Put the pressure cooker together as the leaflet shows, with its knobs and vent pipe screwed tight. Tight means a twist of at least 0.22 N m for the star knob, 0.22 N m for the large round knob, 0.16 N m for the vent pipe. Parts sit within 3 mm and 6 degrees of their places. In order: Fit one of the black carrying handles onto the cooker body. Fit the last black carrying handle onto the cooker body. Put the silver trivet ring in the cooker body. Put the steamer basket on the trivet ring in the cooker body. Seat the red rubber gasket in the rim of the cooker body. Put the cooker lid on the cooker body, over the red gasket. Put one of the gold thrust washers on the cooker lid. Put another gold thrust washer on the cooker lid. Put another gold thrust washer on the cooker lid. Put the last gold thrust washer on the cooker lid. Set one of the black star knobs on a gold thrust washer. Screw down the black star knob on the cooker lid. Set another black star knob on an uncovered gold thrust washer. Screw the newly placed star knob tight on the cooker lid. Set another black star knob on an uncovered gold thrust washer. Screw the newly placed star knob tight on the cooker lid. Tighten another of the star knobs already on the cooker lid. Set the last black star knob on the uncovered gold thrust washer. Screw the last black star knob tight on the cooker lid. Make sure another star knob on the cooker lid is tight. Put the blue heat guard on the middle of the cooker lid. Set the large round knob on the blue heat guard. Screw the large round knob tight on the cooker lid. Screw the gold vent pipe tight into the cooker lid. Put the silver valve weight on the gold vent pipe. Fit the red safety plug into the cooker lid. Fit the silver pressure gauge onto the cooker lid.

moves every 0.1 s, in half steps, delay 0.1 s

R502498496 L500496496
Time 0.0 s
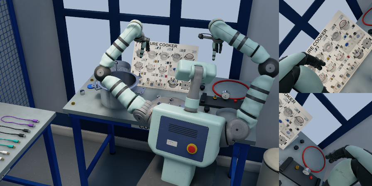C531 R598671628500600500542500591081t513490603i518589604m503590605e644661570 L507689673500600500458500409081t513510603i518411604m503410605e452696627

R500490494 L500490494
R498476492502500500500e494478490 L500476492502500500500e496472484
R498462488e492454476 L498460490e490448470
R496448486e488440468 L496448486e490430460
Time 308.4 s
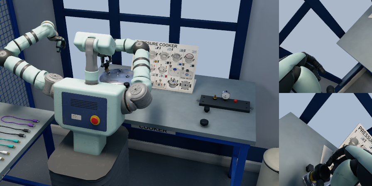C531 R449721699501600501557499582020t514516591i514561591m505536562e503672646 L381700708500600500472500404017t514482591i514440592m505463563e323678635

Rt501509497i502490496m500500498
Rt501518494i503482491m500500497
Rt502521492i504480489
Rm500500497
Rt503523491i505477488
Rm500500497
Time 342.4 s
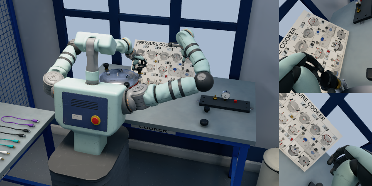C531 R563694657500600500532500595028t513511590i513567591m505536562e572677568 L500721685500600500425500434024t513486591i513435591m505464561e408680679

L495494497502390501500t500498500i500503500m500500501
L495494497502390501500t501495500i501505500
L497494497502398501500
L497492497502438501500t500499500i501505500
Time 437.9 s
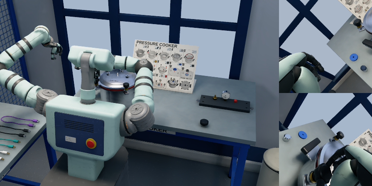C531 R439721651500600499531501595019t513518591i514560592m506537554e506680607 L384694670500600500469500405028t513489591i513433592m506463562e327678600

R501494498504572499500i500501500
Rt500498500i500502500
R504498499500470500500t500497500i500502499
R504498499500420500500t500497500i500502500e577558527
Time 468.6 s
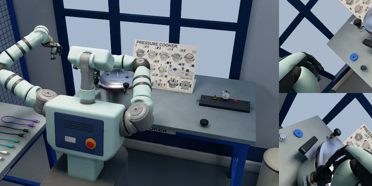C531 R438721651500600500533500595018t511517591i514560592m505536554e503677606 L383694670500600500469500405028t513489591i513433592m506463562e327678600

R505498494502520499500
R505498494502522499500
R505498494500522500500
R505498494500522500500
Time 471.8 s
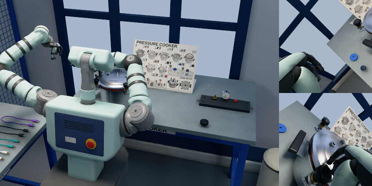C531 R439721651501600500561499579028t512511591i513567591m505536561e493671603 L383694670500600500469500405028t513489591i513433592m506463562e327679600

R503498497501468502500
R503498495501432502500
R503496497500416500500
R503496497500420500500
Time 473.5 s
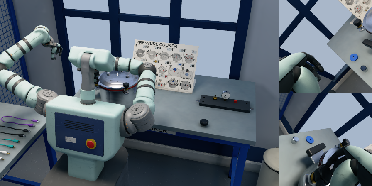C531 R438721651500600501502499600019t513517591i514559591m505537561e511684608 L384694670500600500469500405028t513489591i513433592m506463562e327679600

Rt502524491i503477488m500500497
hold
Rt503524490i504477487m500500497
hold
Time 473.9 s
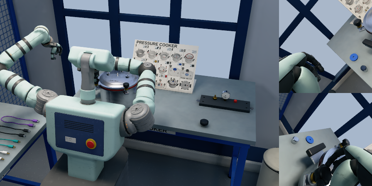C531 R438721651500600501502499600018t513517591i515559592m505537557e511684608 L383694670500600500469500405028t513489591i513433592m506463562e327679600

hold
R503498497500506500500m500500498e492506502
R503498497500514500500
R503498497500518500500
R503498497500518500500m500501498
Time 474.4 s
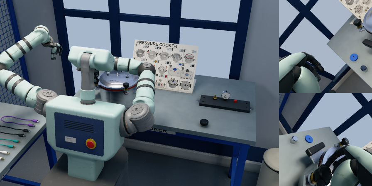C531 R438721651500600500506500600018t512517591i515559592m505537555e509684608 L383694670500600500469500405028t513489591i513433592m506463562e327679600

R505498496502518499500
R505498496502520499500
R505498496500520500500
R505498496500520500500t508523489
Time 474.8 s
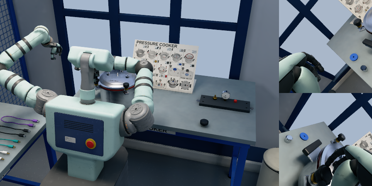C531 R438721651500600501519499598018t509518591i516559592m505538553e506681607 L383694670500600500469500405028t513489591i513433592m506463562e327679600

R507498496500520500500
R507498496500520500500
R505498496500520500500
R505498496500520500500
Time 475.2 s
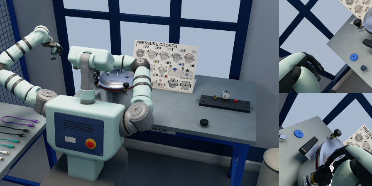C531 R438721651500600501532499595018t509518591i516559592m505538553e503677606 L383694670500600500469500405028t513489591i513433592m506463562e327679600

R507498496500520500500t510523489
R507498496500520500500
R507498496500522500500
R505498494500522500500
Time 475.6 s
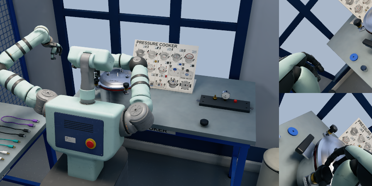C531 R438721651501600500542499591018t508518591i516559592m505538553e500675605 L383694670500600500469500405028t513489591i513433592m506463562e327679600

R505498494500522500500t511524489
R506498494500522500500
R506498494500522500500t513524488i502477487
R506498494501520502500
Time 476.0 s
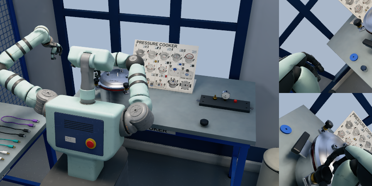C531 R438721651501600500555500584018t507518591i517559592m505538553e496672604 L383694670500600500469500405028t513489591i513433592m506463562e327679600

R506498494502514501500
hold
R505498494500506500500
Rt514524488
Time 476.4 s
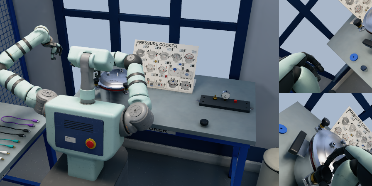C531 R438721651500600501561499580018t507518591i517560592m505538553e494671603 L383694670500600500469500405028t513489591i513433592m506463562e327679600

R505498494500506500500
hold
R503496495500500500500
Rt514524488
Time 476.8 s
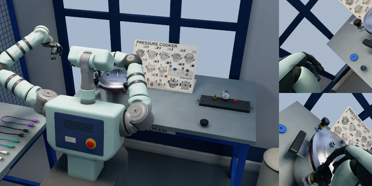C531 R438721651500600500561499579018t508518591i517560592m505538553e493671603 L383694670500600500469500405028t513489591i513433592m506463562e327679600

hold
hold
R501496496500500500500
hold
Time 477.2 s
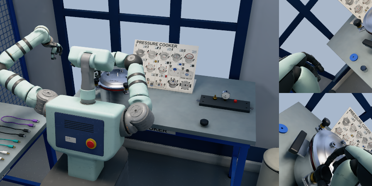C531 R439721651501600500559499581018t511518592i516560592m505538553e494671603 L384694670500600500469500405028t513489591i513433592m506463562e327679600

hold
hold
hold
Rt507514495i501486494
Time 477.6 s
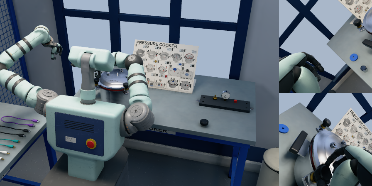C531 R439721651501600500558499582018t512518592i516560592m505538553e494671603 L384694670500600500469500405028t513489591i513433592m506463562e327679600

Rt500501500i500498500
Rt499499500i500501500
Rt499498500i500502500
Rt500497500i500502500
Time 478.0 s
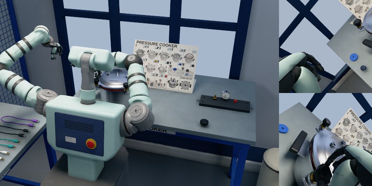C531 R438721651501600500559499581020t511517592i516562593m505538553e494671603 L383693670500600500469500405028t513489591i513433592m506463562e327679600

Rt500497500i500502500
Rt500495499i499506499m500499503
Rt501496499i498505499m500500505
Rt501498499i498503499m500500505
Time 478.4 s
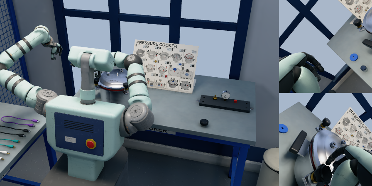C531 R438721651501600500559500581027t511512591i515566592m505537555e494671603 L383694670500600500469500405028t513489591i513433592m506463562e327679600

Rt501500500m500500505
Rt501500500m500500504
Rm500499503
Rm500500502
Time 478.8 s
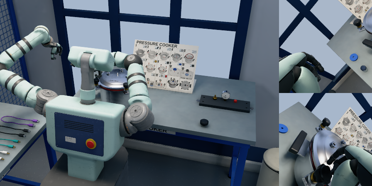C531 R438721651501600500559499581028t513511591i513568592m505537561e494671603 L383694670500600500469500405028t513489591i513433592m506463562e327679600

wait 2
R503498497500472500500
R503500497500436500500
R503500497501418502500
R504498499501420502500
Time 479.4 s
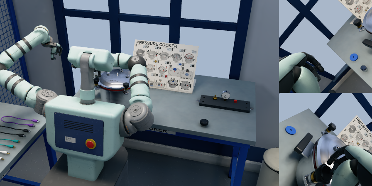C531 R438721651501600500539500592028t513511591i513568592m505537562e501675605 L383694670500600500469500405028t513489591i513433592m506463562e327679600

R502496499500450500500
hold
hold
Rt501503500i500497500
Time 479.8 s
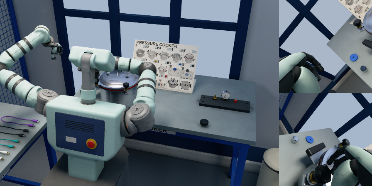C531 R439721651500600500501500600029t513511591i513568592m505537562e510684607 L384693670500600500469500405028t513489591i513433592m506463562e327679600

Rt501505500i500495500
Ri500495500
Rt500503500i500495500
Rt500501500i501495500
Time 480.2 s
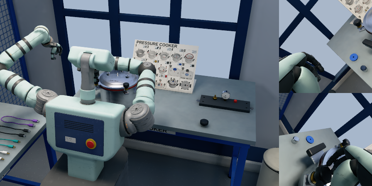C531 R438721651500600500502500600023t514515591i513563592m505537562e510684607 L384694670500600500469500405028t513489591i513433592m506463562e327679600

Rt500497500i501495500
Rt500501499i501496498
Rt501512497i502488495m500500498
Rt502521494i504481490m500500497
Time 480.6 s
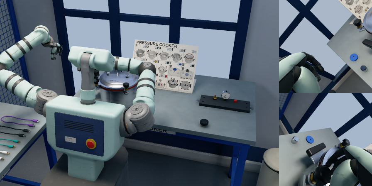C531 R438721651500600500502500600021t514514591i514560592m505537562e510684607 L383694670500600500469500405028t513489591i513433592m506463562e327679600

Rt502522493i504480489
Rt502523491i502477487m500500497
Rt502524490
Rm500500497
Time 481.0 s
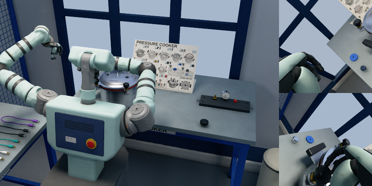C531 R438721651500600500502500600019t513517591i516559592m505537559e510683607 L383694670500600500469500405028t513489591i513433592m506463562e327679600

hold
hold
R505498496502508499500m500500498
R505498496502516499500
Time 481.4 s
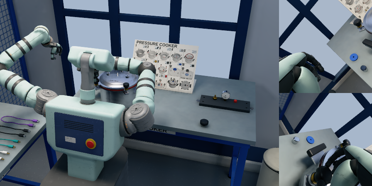C531 R438721651500600500501500600018t512517591i514559592m505537556e510684608 L383694670500600500469500405028t513489591i513433592m506463562e327679600

R505498496500518500500
R507498496501520502500m500501498e485496500
R507498496500520500500
R507498496500520500500
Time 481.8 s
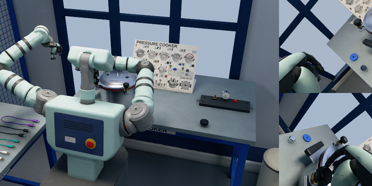C531 R438721651500600500511500599018t510518591i515559592m506537554e508681607 L383694670500600500469500405028t513489591i513433592m506463562e327679600

R507498496500520500500
R509498495500522500500t510523489
R509498495500522500500
R510498497500522500500
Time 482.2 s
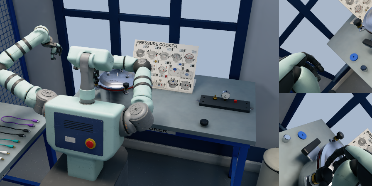C531 R438721651501600500525500597018t507518591i516560592m505538553e505678606 L383694670500600500469500405028t513489591i513433592m506463562e327679600

R510498497500522500500
R509498495500522500500
R509498495501522502500t513524489
R510498497502522501500
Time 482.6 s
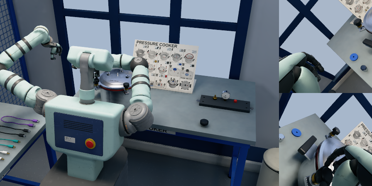C531 R438721651501600500537500593018t507518591i516559592m505538553e501675605 L383694670500600500469500405028t513489591i513433592m506463562e327679601

R510498497502522499500
R509498495500522500500
R509498495500522500500
R508498498500522500500
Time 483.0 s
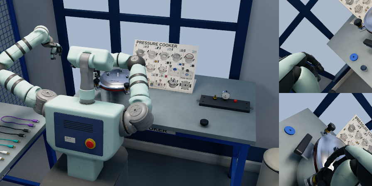C531 R438721651501600500549500587018t511517592i516558592m505538553e498673604 L383694670500600500469500405028t513489591i513433592m506463562e327679601

R507496496501520502500t499518491i503485492
R503496495502518499500t498511496i501491498
R499496496t495489505i498505507m500499510
R499498498500504500500t496493504i499501506
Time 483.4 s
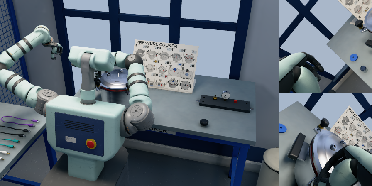C531 R439721651501600500562499579000t519534586i517543586m505538553e493670603 L384693670500600500469500405028t513489591i513433592m506463562e327679600

Rt497495503i499500504
hold
R503496497t498502501
Rt498504501
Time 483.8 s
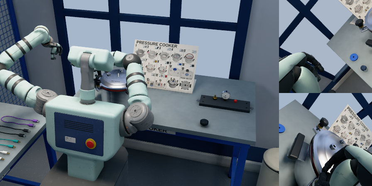C531 R439721651501600500563499578000t516529589i516543592m506537562e493670603 L383694670500600500469500405028t513489591i513433592m506463562e327679600

Rt499505501
Rt499505500
Rt499505500
R504498499t499505500
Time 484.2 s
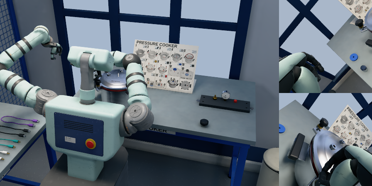C531 R438721651501600500563499578000t516532591i516543592m506537563e492670603 L383694670500600500469500405028t513489591i513433592m506463562e327679600

Rt499502499i500498499
Rt500511493i502490493m500500498
Rt502518486i504483486m500500497
Rt502521484i504482484m500500498
Rt500512492i502491492
Rt498493500i499511500m500500501
Rt497478501i497526501m500500502
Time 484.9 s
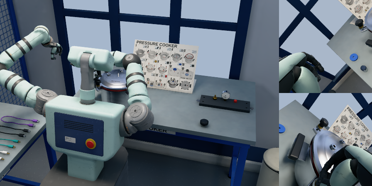C531 R438721651501600500563499578000t516534590i516542590m506537560e492670603 L383694670500600500469500405028t513489591i513433592m506463562e327679600

Rt497476502
Rt497479500i498518500
R501496496t498490499i499507500
Rt499497500
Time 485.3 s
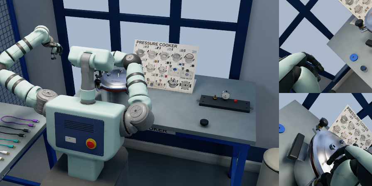C531 R439721651501600500563499578030t513510591i514568591m506537562e492670603 L384693670500600500469500405028t513489591i513433592m506463562e327679600

Rt500501500
hold
hold
hold
R503482497
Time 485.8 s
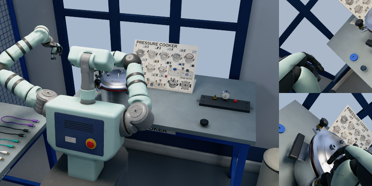C531 R438721651501600500563499578031t513510591i513569592m506537562e492670603 L384694670500600500469500405028t513489591i513433592m506463562e327679600

R503468497
R503460497500498500500
R503458497500494500500
R501472498500484500500
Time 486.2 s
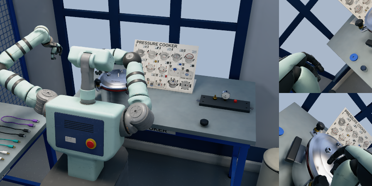C531 R439714651501600500562499579031t513510591i513569592m506537562e492667601 L383693670500600500469500405028t513489591i513433592m506463562e327679600

R501488498500472500500
R503496497500464500500
R503496497501462502500
R503496497501464502500
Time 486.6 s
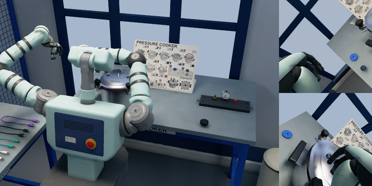C531 R439712651501600500546499589031t513510591i513569592m506537562e498668602 L383694670500600500469500405028t513489591i513433592m506463562e327679600

R501496498500464500500e534540517
R501496496500462500500
R501498498500462500500
R503496497500462500500
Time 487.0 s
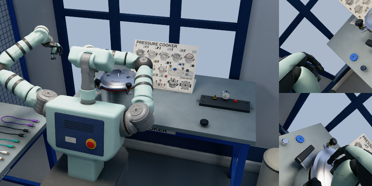C531 R439712651500600501515499599031t513510591i513569592m506537562e506675605 L383694670500600500469500405028t513489591i513433592m506463562e327679600

R501496496498462501500
R501496498499462502500
R503496497501464502500
R503496497500464500500
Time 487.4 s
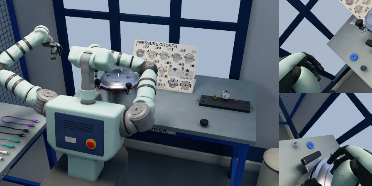C531 R439711651500600500486500599031t513510591i513569592m506537562e512682607 L383693670500600500469500405028t513489591i513433592m506463562e327679600

R501496498500464500500
R501498498500470500500
R501498498500480500500
R501496498500490500500
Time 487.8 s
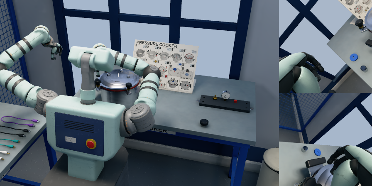C531 R439711651500600500463500593031t513510591i513569592m506537562e516689608 L384694670500600500469500405028t513489591i513433592m506463562e327679600

hold
hold
R507506488
R511516482
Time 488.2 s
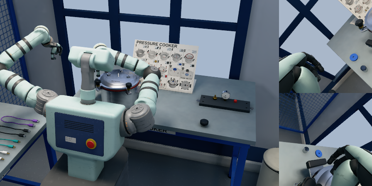C531 R439712651500600500460500592031t513510591i513569592m506537562e517690608 L383694670500600500469500405028t513489591i513433592m506463562e327679600

R511524480
R509532483498500501500
R507530488
R505522494t500502500i500498500
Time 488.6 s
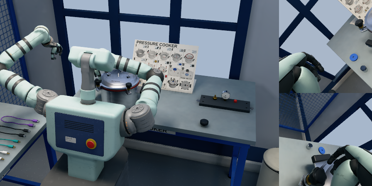C531 R441718647500600500460500592031t513510591i513569592m506537562e520693608 L384693670500600500469500405028t513489591i513433592m506463562e327679600

R501512498t500504500i500496500
R501506498i500496500
Rt501505500i500495500
Ri501495500
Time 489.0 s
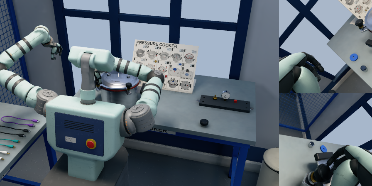C531 R441721647500600499460501592025t513513591i513565592m506537562e521695608 L383694670500600500469500405028t513489591i513433592m506463562e327679600

Ri501495500
Rt500502500i500499500
Rt500498499i500498499
Rt500501499i501495498m500500499
Rt500502499m500500498
Rt500501500i500499500m500500499
Rt500500501i500502501m500500501
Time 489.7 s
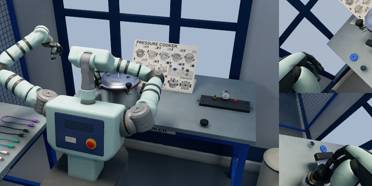C531 R441721648500600499460501592020t513516590i514561591m506537561e521695608 L383694670500600500469500405028t513489591i513433592m506463562e327679600

Rt499498501i499503501
Ri500503500
Rt499497500i499503500
Rt500498500i500503500
hold
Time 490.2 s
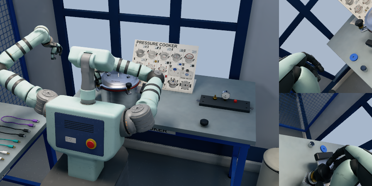C531 R441721647500600499460501592025t513514591i514565592m506537562e521695608 L384693670500600500469500405028t513489591i513433592m506463562e327679600

Ri500502499
Rt500499499
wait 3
Ri500499500
hold
hold
Rt501504500i500495500
hold
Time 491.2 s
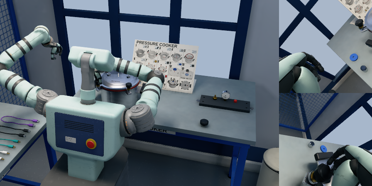C531 R441721647500600499460501592027t513512590i513567591m506537562e521695608 L384694670500600500469500405028t513489591i513433592m506463562e327679600

Rt501504500i501495500
Ri500495500
Rt500502500i500501500
Rt499500500i500497499
Rt500508498i502489496m500500498
Rt501516495i503482492m500500497
Rt502520493i504479489
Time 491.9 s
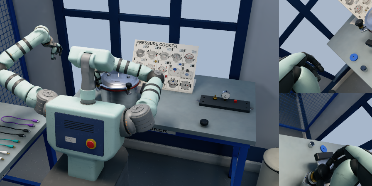C531 R441721647500600499460501592020t513517590i514561591m506537562e521695608 L383694670500600500469500405028t513489591i513433592m506463562e327679600

Rt502521493m500500497
Ri503479490
Rt501523491i501477488m500500497
Ri500477487
